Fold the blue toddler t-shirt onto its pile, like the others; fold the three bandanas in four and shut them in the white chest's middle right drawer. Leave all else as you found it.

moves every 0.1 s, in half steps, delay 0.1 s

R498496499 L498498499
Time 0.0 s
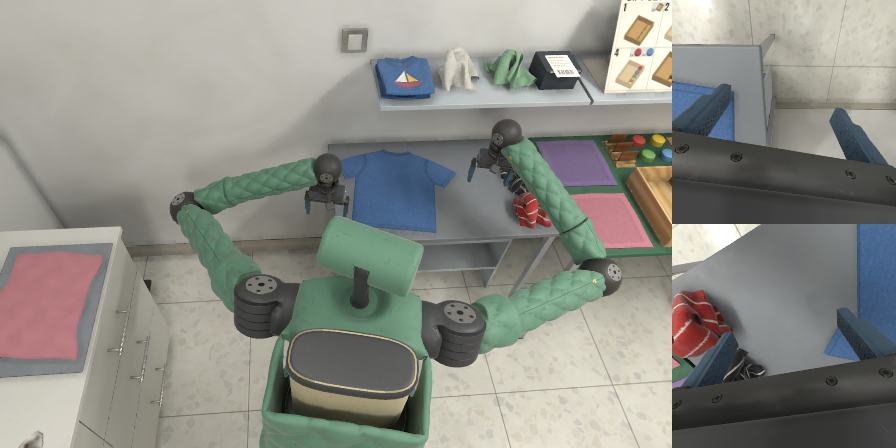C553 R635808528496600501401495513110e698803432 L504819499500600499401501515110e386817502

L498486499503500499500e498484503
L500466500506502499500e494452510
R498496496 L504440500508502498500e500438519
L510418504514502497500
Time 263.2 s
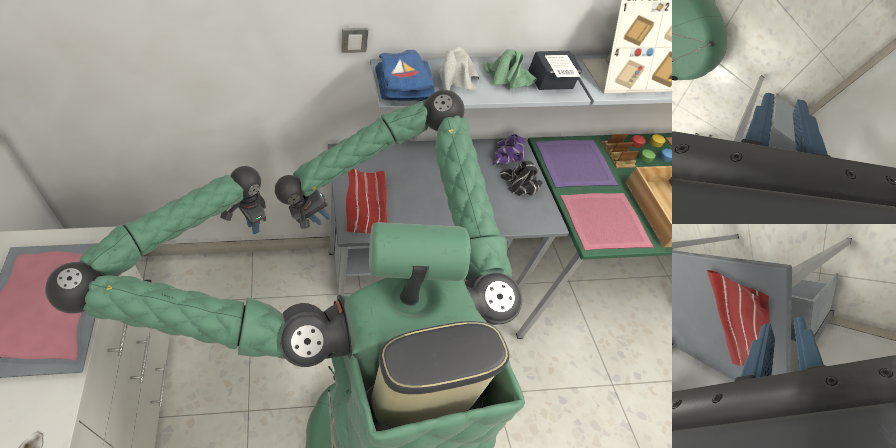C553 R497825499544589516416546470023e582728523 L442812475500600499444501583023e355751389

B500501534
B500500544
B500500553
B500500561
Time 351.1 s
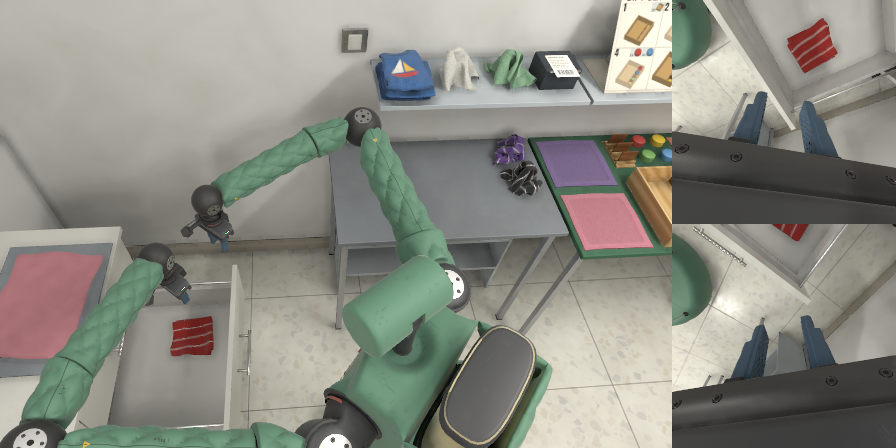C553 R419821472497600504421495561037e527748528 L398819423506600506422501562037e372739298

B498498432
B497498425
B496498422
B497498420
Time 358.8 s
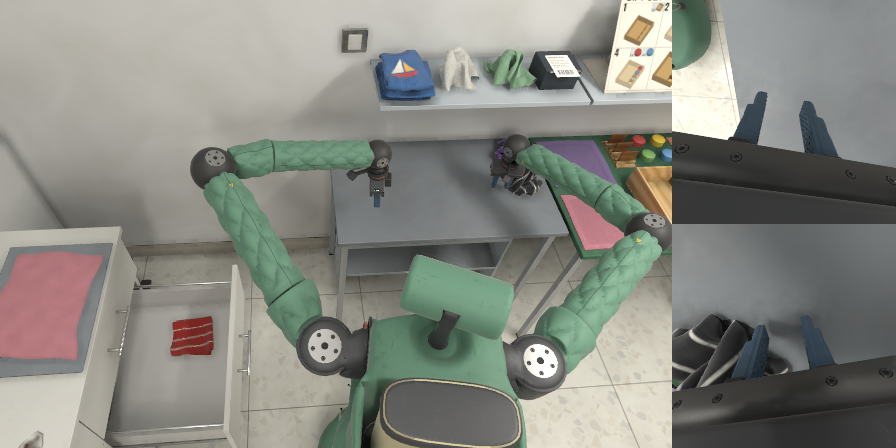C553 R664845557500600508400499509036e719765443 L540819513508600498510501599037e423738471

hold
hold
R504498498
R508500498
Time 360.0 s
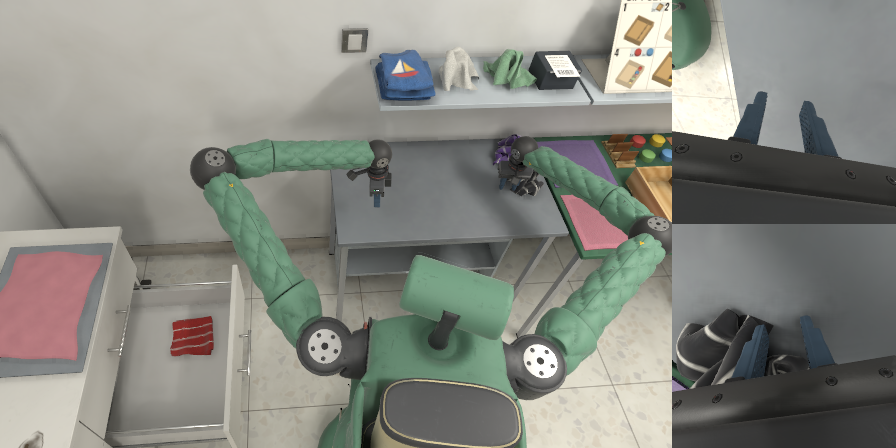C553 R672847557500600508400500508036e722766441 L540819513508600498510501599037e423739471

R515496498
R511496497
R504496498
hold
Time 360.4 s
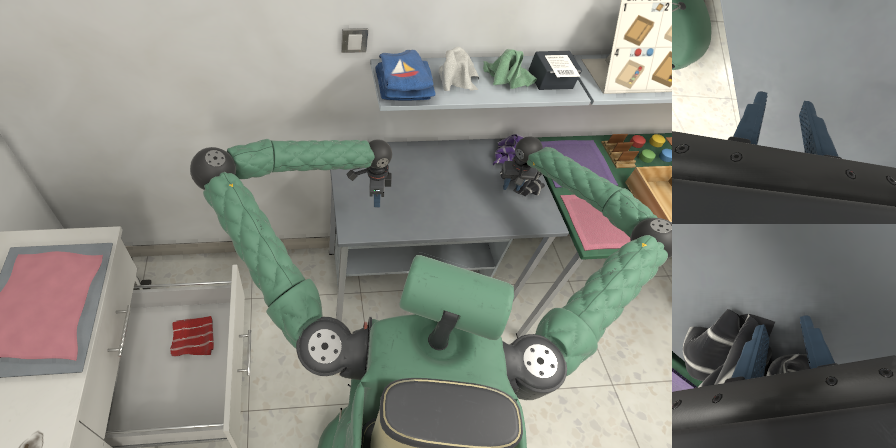C553 R675847557500600508400500508036e723766439 L540819513508600498510501599037e423739471

hold
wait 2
R499496494497498505500
R500496493495496511500
R501498491494496513500
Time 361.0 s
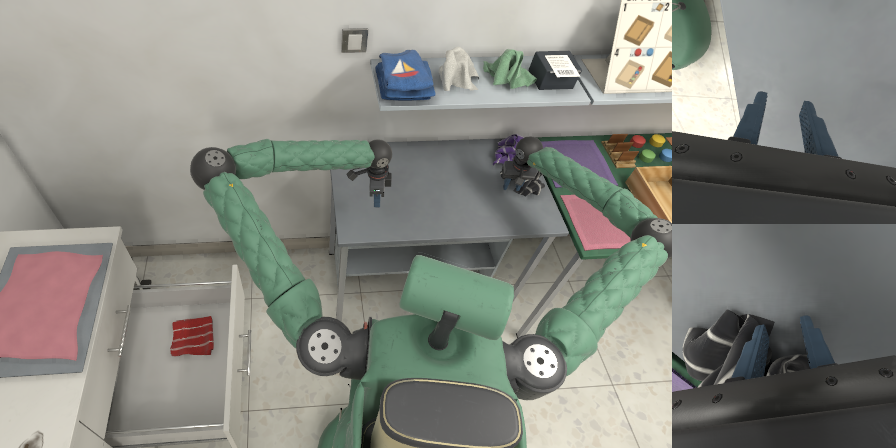C553 R675847557499600507400498508036e723767439 L540819513508600498510501599037e423739471

R500498493494496513500
R499496494
hold
hold
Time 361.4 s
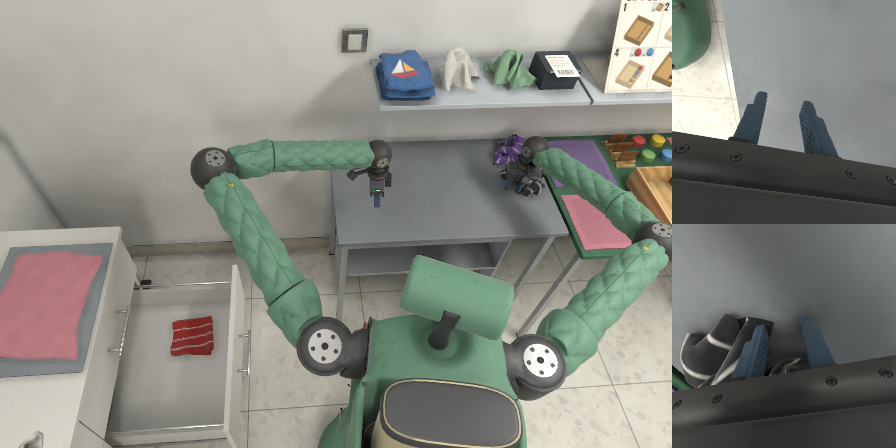C553 R675847556490599504401490505036e724769438 L540819513508600498510501599037e423739471

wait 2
R498498499
hold
R498500499
hold
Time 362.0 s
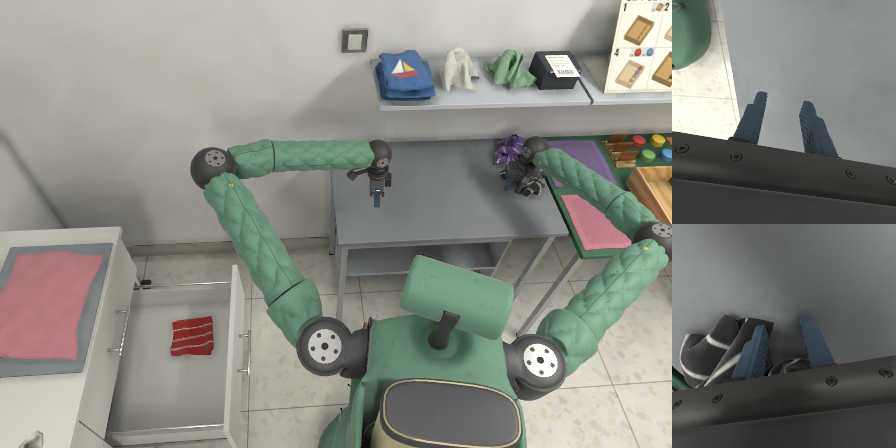C553 R675848556490599504401490505036e724769438 L540819513508600498510501599037e423739471

R495500497
R492502498
R488500497
R483500497
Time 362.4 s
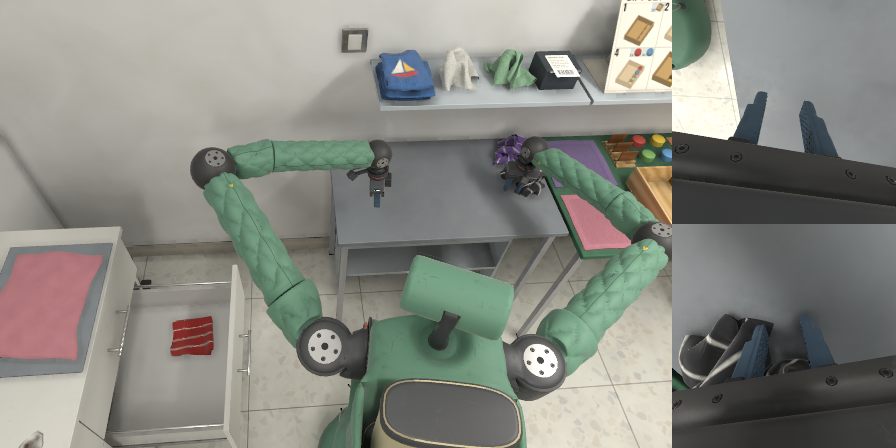C553 R675848555491599504401491505036e724769438 L540819513508600498510501599037e423739471

R479500496
R474498496
R474498496
R474500496
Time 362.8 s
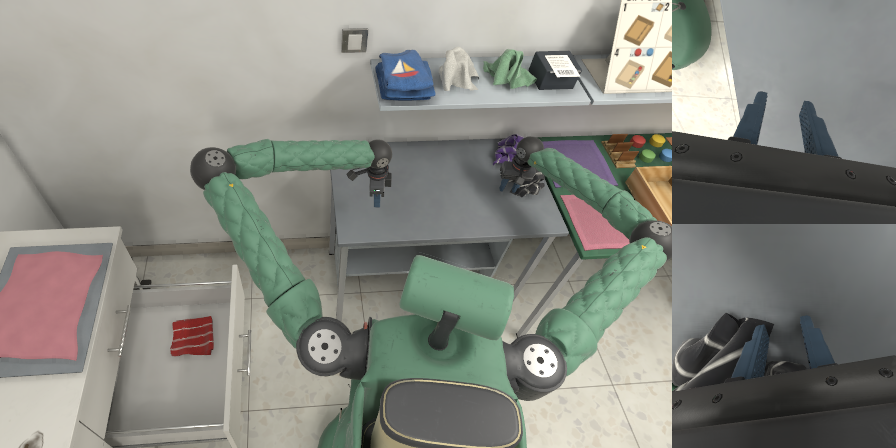C553 R670848555491600504401491505036e723769439 L540819513508600498510501599037e423739471

R474498496
R474498496
R476498497
R477498495
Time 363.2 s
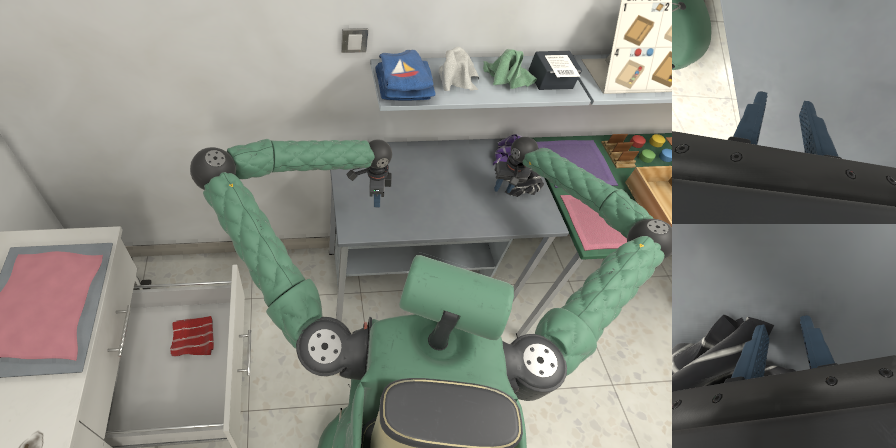C553 R665848555491600504401491505036e722769441 L540819513508600498510501599037e423739471

R482498496
R488498497
R492498498
hold
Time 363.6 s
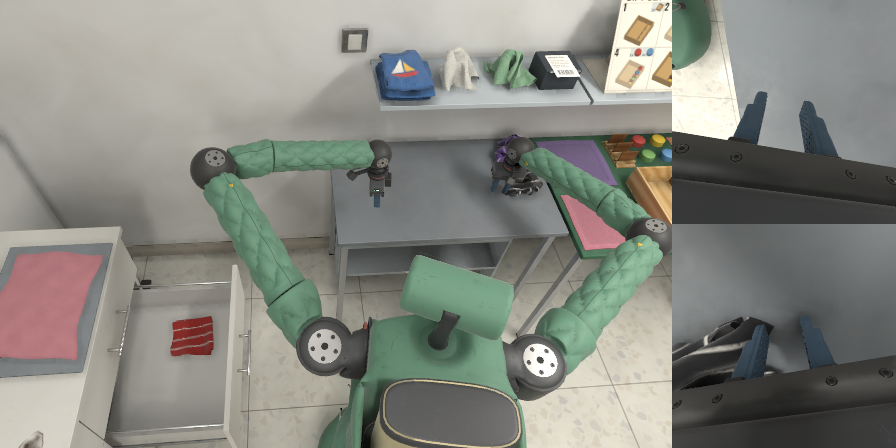C553 R662848554491599504401491505036e721769442 L540819513508600498510501599037e423739471

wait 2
R497494498
R497490498
R497486498499498502500
R499482497
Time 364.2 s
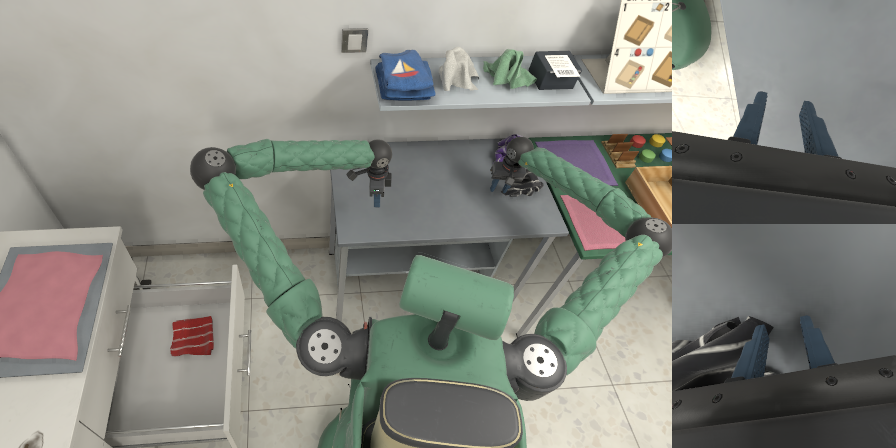C553 R662847554491599504401490505036e721769442 L540819513508600498510501599037e423739471

R507482497
R512484496
R514490497
R514496497
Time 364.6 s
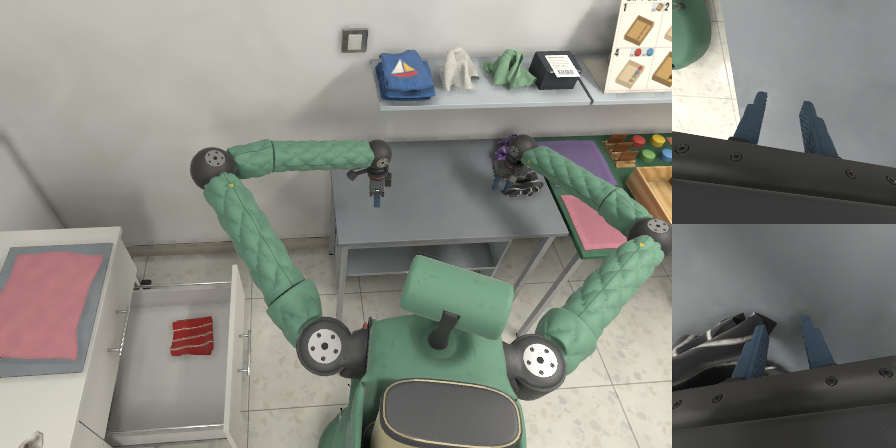C553 R663845554490599503401490504036e722768441 L540819513508600498510501599037e423739471

R512504496
R511508497
R507510497
R504508498
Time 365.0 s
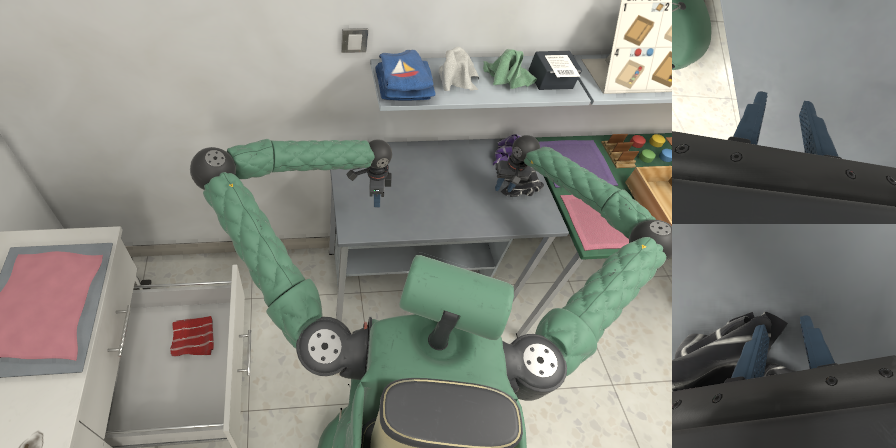C553 R666846554490599503401490504036e723769440 L540819513508600498510501599037e423739471

R501504498
hold
hold
hold
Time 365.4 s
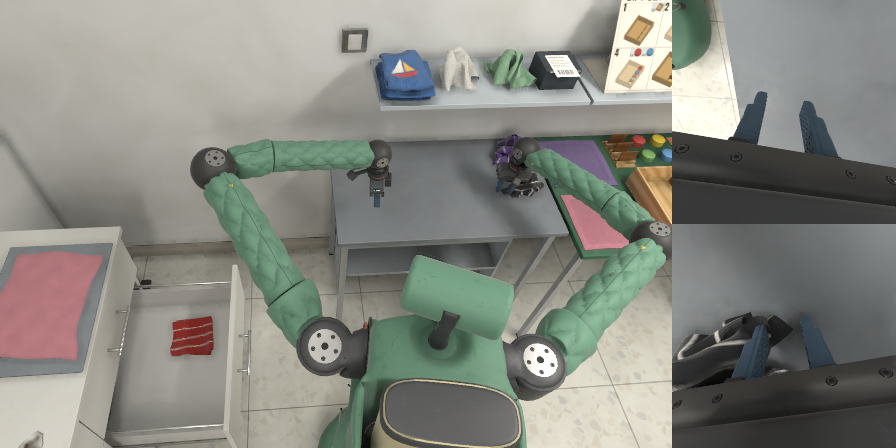C553 R667847553490599503401490504036e723769439 L540819513508600498510501599037e423739471

hold
hold
R496496500
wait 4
R498498499
hold
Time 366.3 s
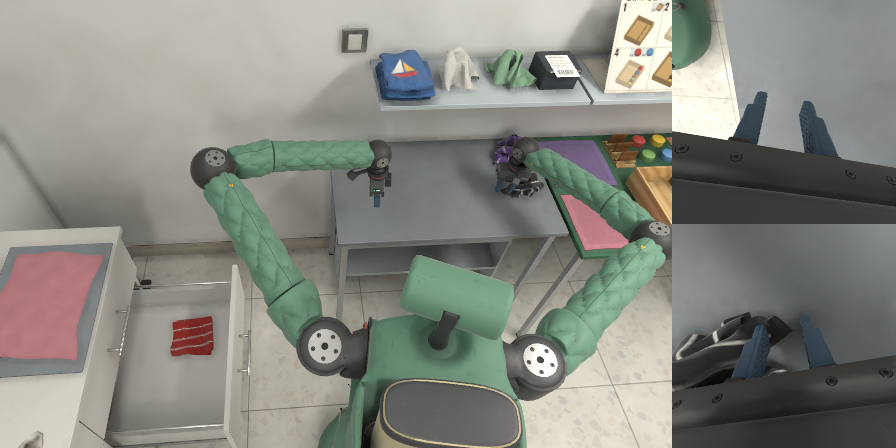C553 R666847554490599503401490504036e723769440 L540819513508600498510501599037e423739471

R497498498
R499498497
R505500496
R509500496
R512500496
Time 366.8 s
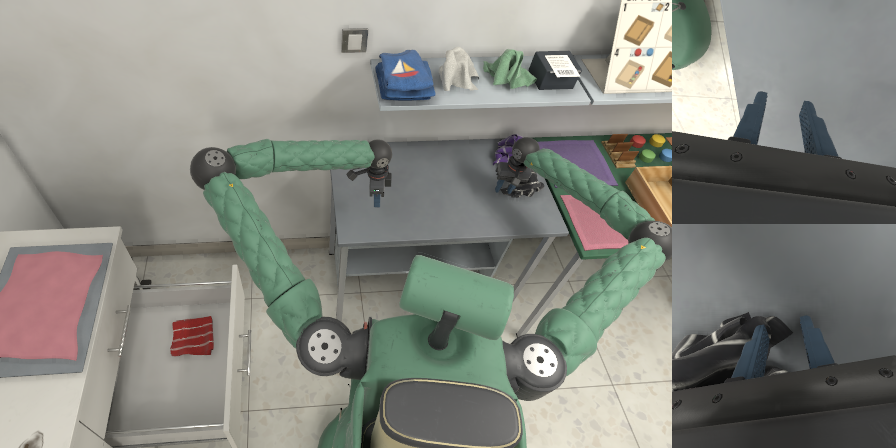C553 R667848554490599503401490504036e723770439 L540819513508600498510501599037e423739471

R515500495
R515498495
R515500495
R512500496
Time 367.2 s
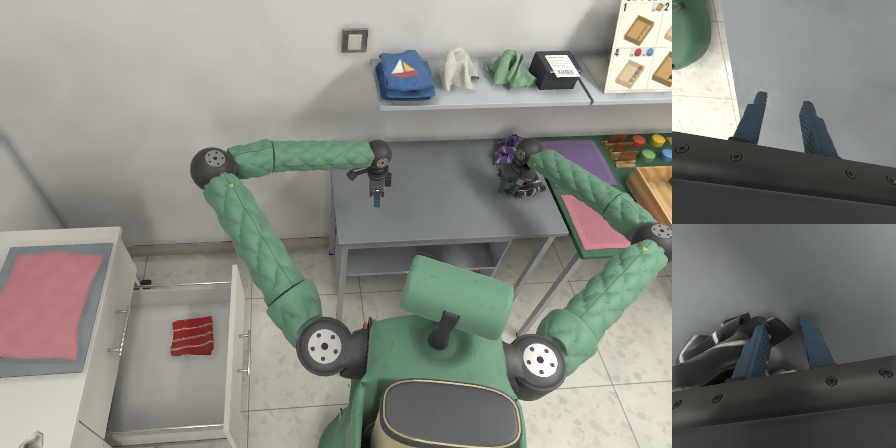C553 R670848553490599503401490504036e724770438 L540819513508600498510501599037e423739471

R512500496
R509498496
R505498496
hold
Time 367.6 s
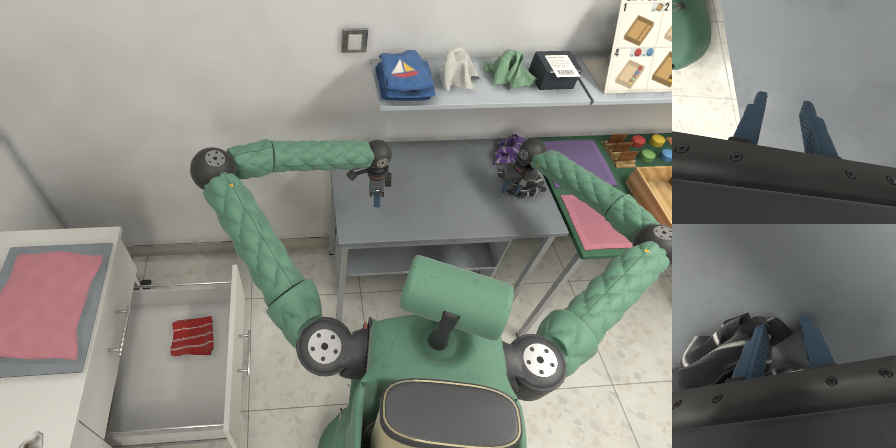C553 R672848552490599503401490504036e725770437 L540819513508600498510501599037e423739471

R499498497
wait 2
R499498502501504498500
R500496504500508496500
R497496505498510492500
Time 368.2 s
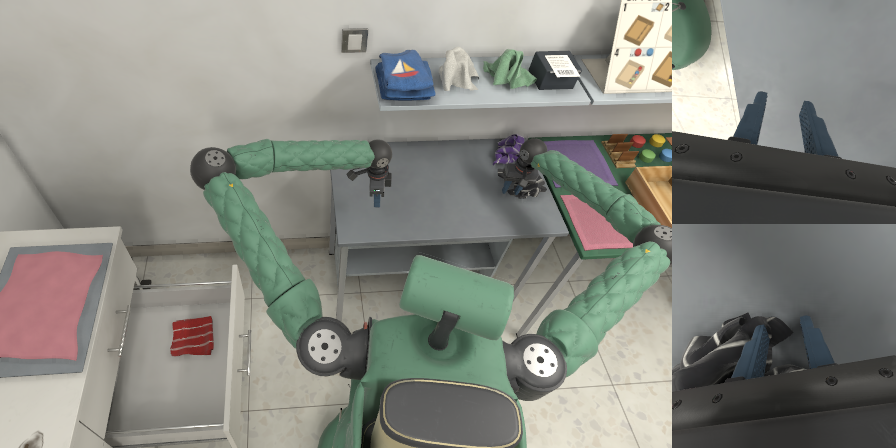C553 R673848553490599503401490505036e725770437 L540819513508600498510501599037e423739471

R496496507499512490500
R495496504500514488500
R498498499501514487500
R498498499502510489500
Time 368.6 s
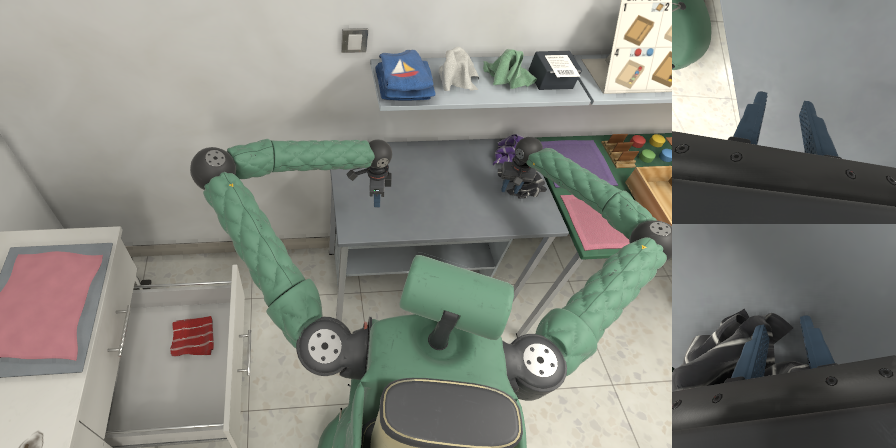C553 R673848554497600503401497514036e723769439 L540819513508600498510501599037e423739471

R498498499502508492500
hold
hold
hold
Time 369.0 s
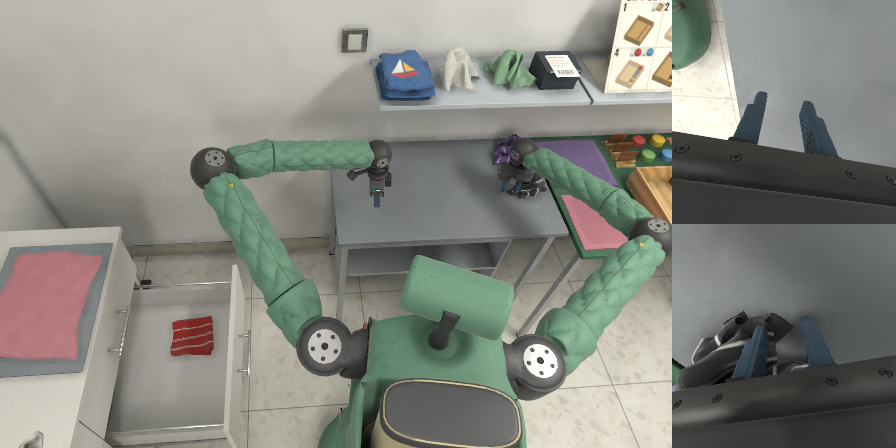C553 R673848554504600504402503520036e722767441 L540819513508600498510501599037e423738471

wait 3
R498500499
hold
hold
R501500498500500500494
R504500498
R507500497500500500488
R507500497
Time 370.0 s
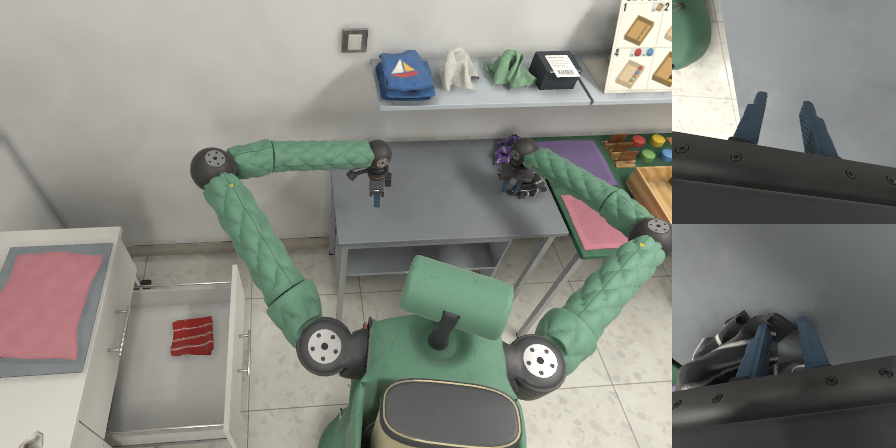C553 R673848554503600504402502520024e722768440 L540819513508600498510501599037e423739471

R507498497501500498493
R509498496
R509500496498500499494
R508500495
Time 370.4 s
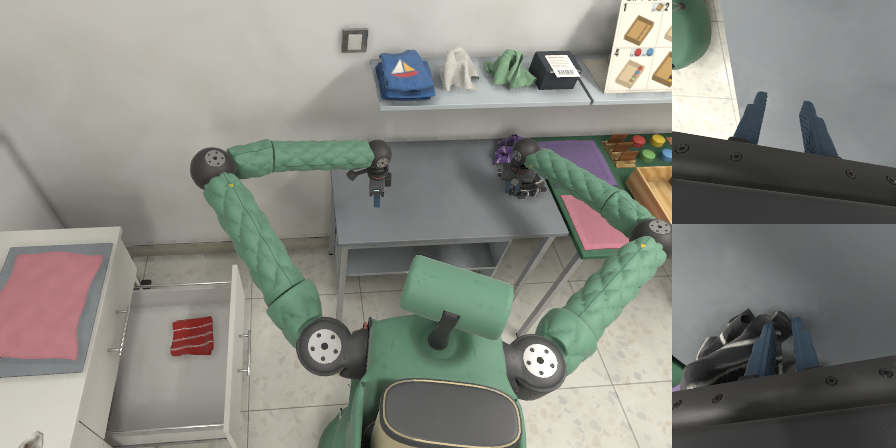C553 R674848554504600504402503520012e723768440 L540819513508600498510501599037e423739471

R504498498501500498496
R507498497
R507500497500500500495
hold
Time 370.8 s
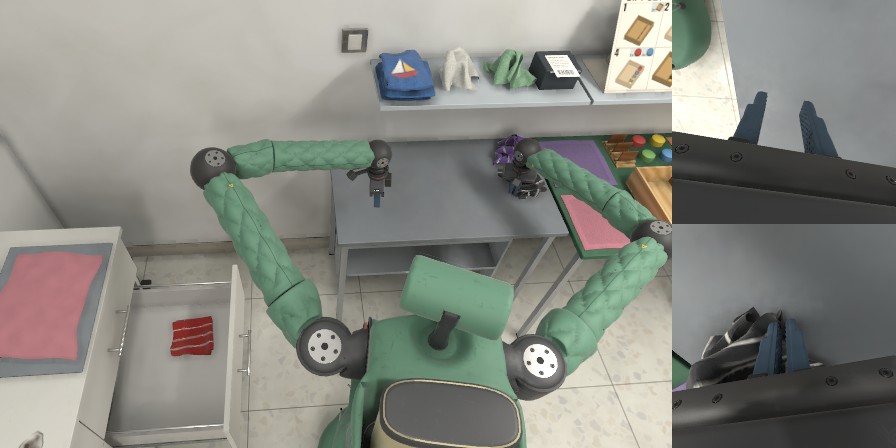C553 R676848553504600504402503521002e723768439 L540819513508600498510501599037e423739471

R501500498
hold
hold
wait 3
R494482494502500501500
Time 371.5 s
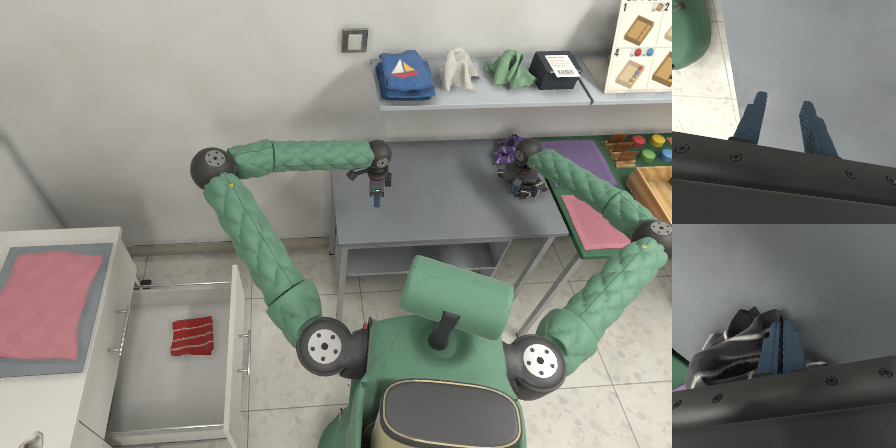C553 R677848553504600504402503521002e723768439 L540819513508600498510501599037e423739471

R490466489505502503500
R482448484508506502500
R474436477509512505500
R470432472510516506500
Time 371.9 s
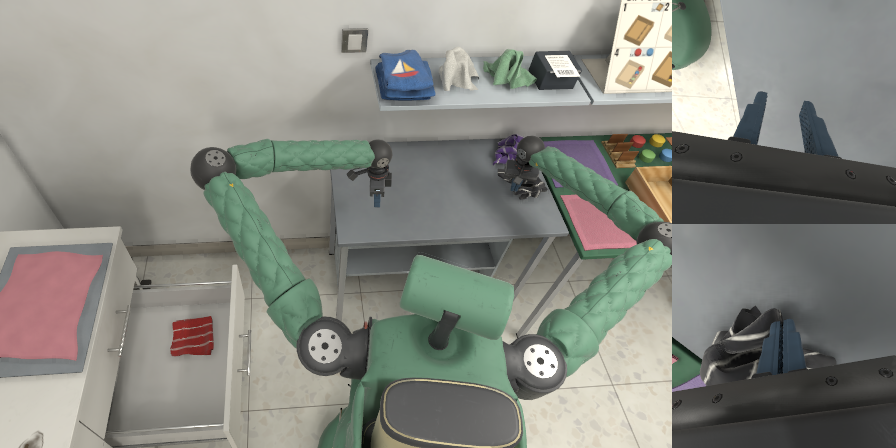C553 R674841551502600508403501524002e726766436 L540819513508600498510501599037e423739471

R468434468510520506500
R467436466509522508500e508478484
R466436467509522508500e507478485
R465434469507524507500
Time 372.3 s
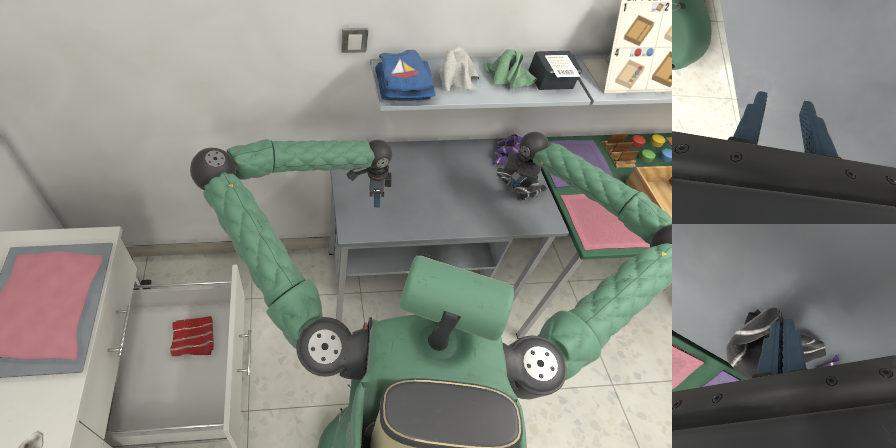C553 R667827544499599515408493538002e730761429 L540819513508600498510501599037e423739471

R464434471505524508500
R463434472505526508500
R463434472505526508500
R463434472506524509500
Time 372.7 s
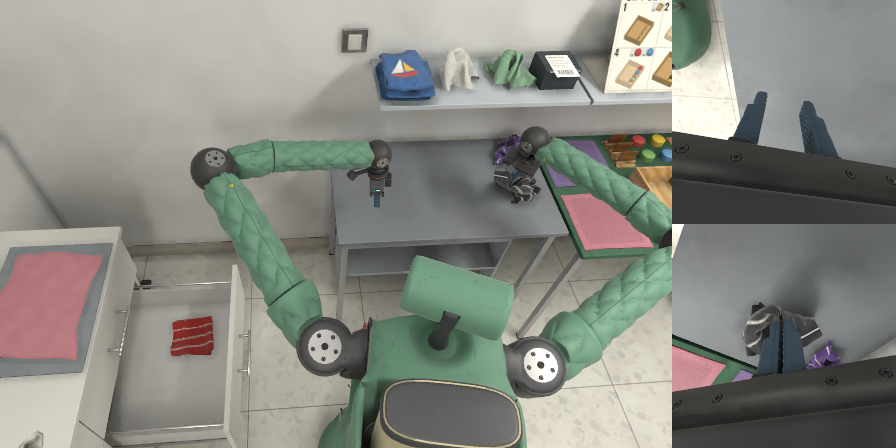C553 R660813538497598521417486555002e731757425 L540819513508600498510501599037e423739471

R462434474507524507500
R461434476506526506500e489472507
R457434478505526508500
R457436478505524508500
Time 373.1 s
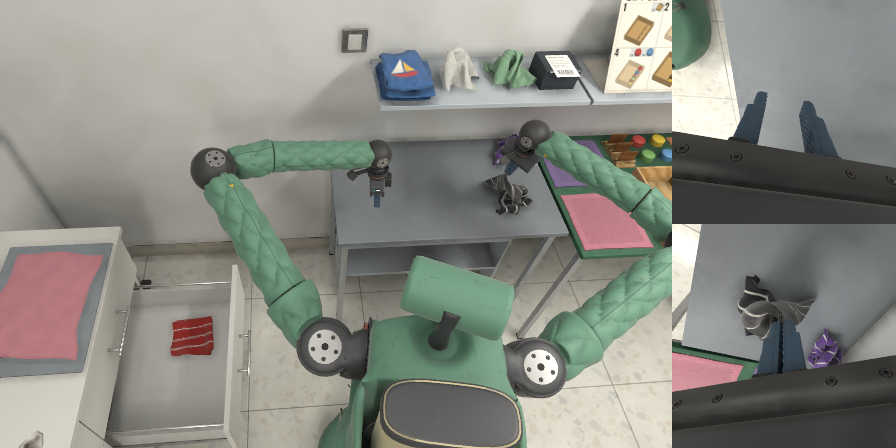C553 R651800533496597526430479568002e732752423 L540819513508600498510501599037e423739471

R456436475505522508500
R456438475503520507500
R455436477503522507500e481470516
R454436479503522507500e477466519
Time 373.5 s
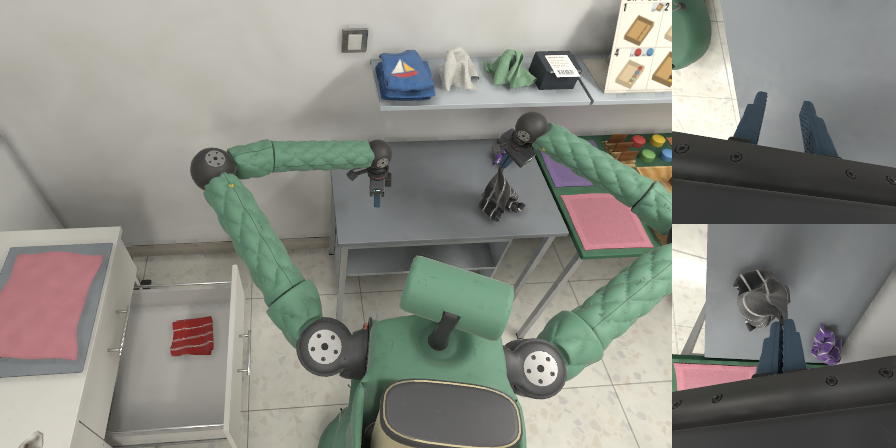C553 R642787529496595530444473578002e730746423 L540819513508600498510501599037e423739471

R453436478503522507500
R450440478503520507500
R450442478503520507500
R452442480503522507500
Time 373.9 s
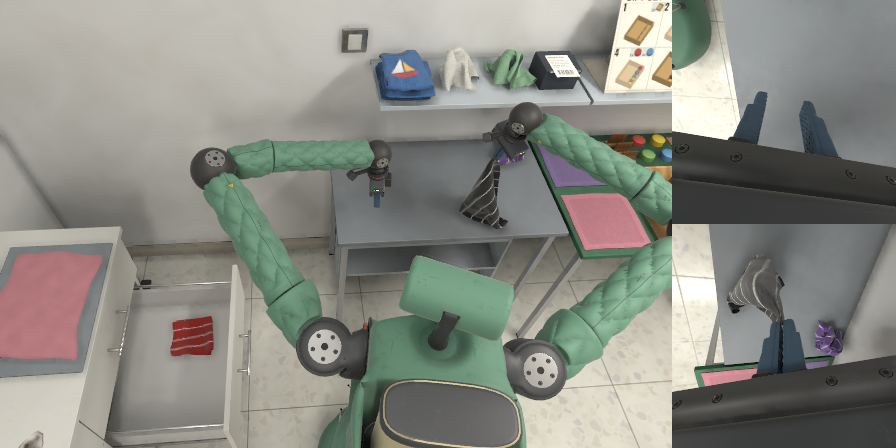C553 R632774525496595532458469585002e727739425 L540819513508600498510501599037e423739471

R450442481503520507500
R448442482503518507500e469464521
R448446482501518506500
R443446481502516504500
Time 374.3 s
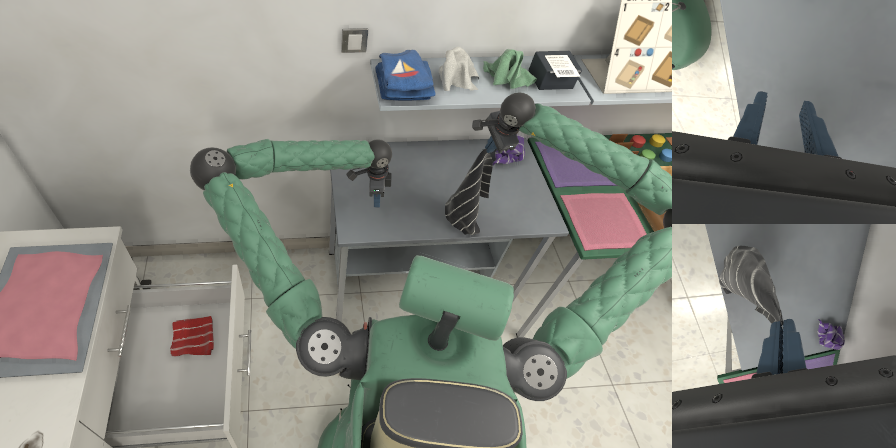C553 R621762521497594535473466590002e722731428 L540819513508600498510501599037e423739471

R445450483502512504500
R444450484502510504500
R441448485502510504500
R441450485502512504500e456464525
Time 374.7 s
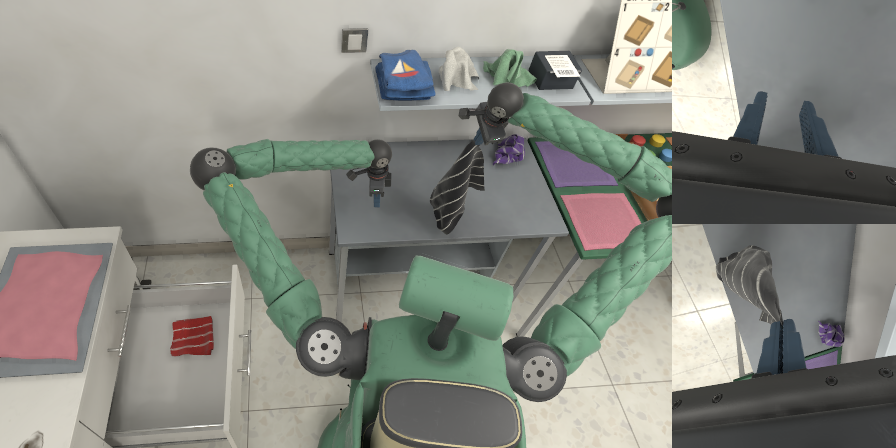C553 R609751518498593537483464591002e714724432 L540819513508600498510501599037e423739471

R440452487503512507500e456464522
R449462487502508504500
R464474490501506503500
R483484494
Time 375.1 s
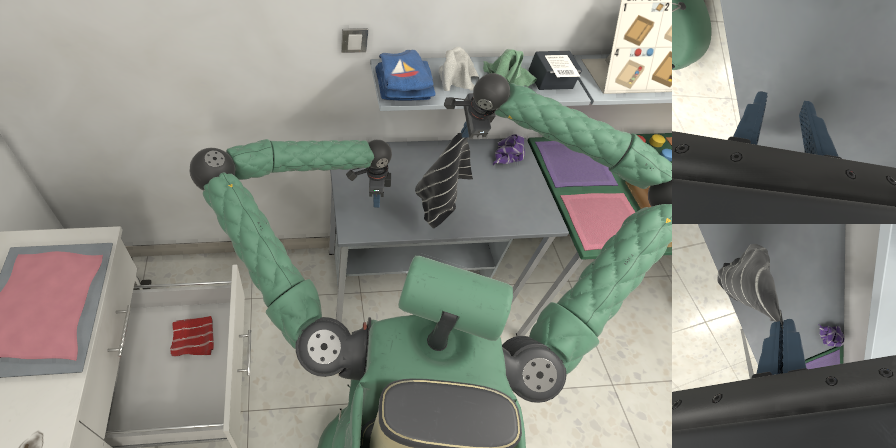C553 R597743516498592538490462592002e706715435 L539819513508600498510501599037e423739471

hold
hold
hold
hold
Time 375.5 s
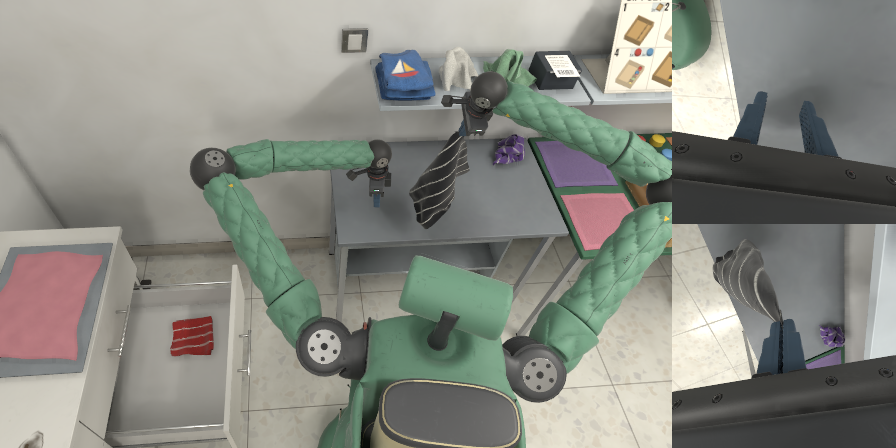C553 R596742516498592538492462592002e705714436 L539819513508600498510501599037e423739471

hold
R502498497
hold
hold
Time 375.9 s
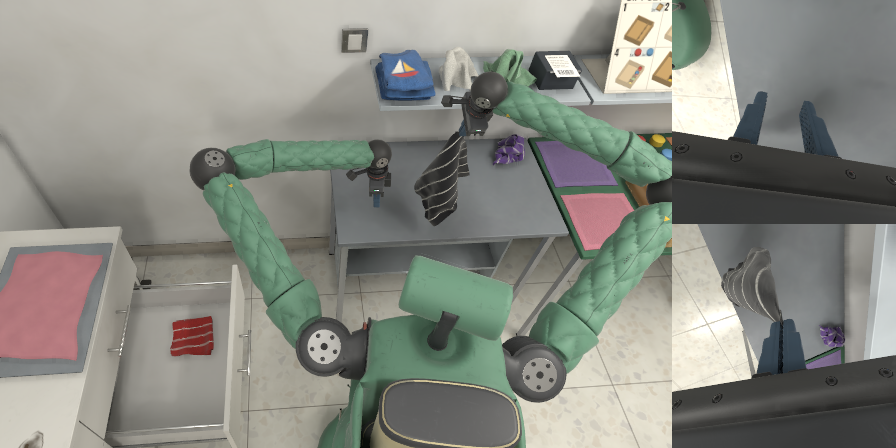C553 R596742516498592538492462592002e705714436 L539819513508600498510501599037e423739471

hold
hold
hold
hold
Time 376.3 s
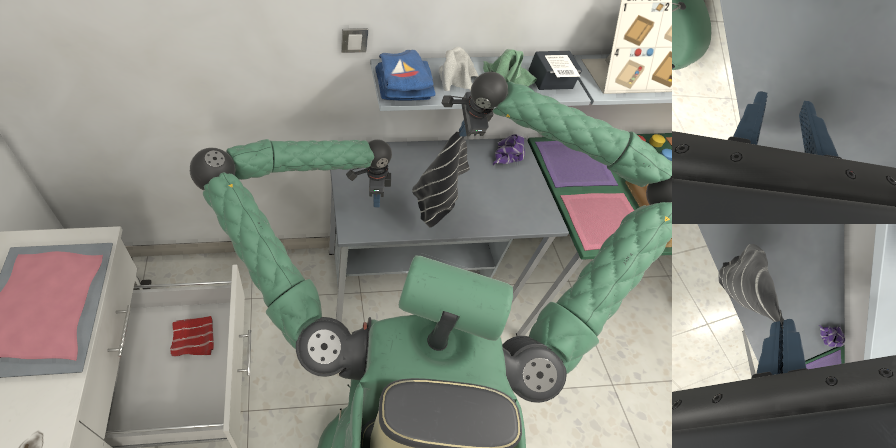C553 R596742516498592538492462592002e705714436 L539819513508600498510501599037e423739471

hold
hold
hold
hold
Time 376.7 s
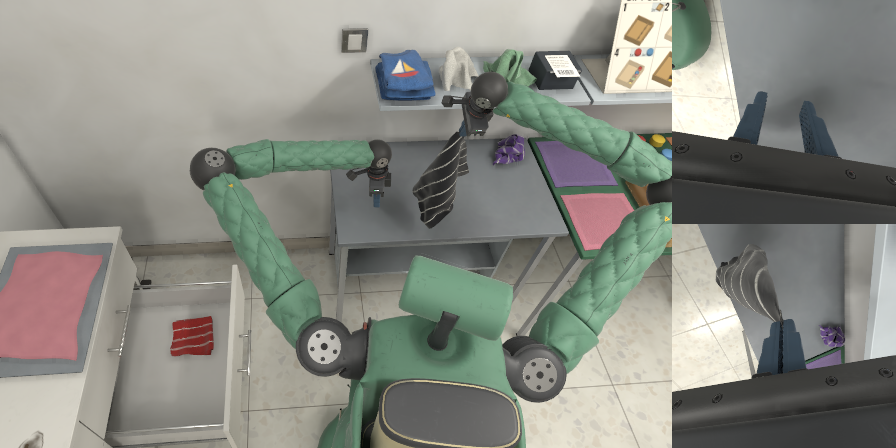C553 R596742516498592538492462592002e705714436 L539819513508600498510501599037e423739471

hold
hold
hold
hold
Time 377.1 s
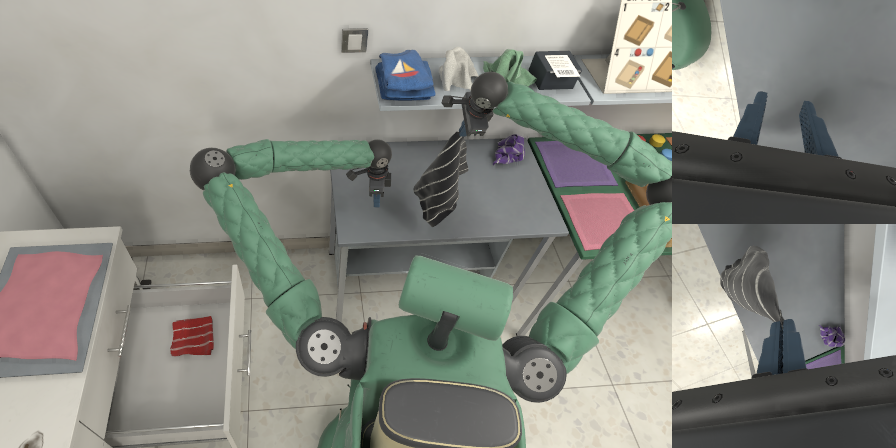C553 R596742516498592538492462592002e705714436 L539819513508600498510501599037e423739471

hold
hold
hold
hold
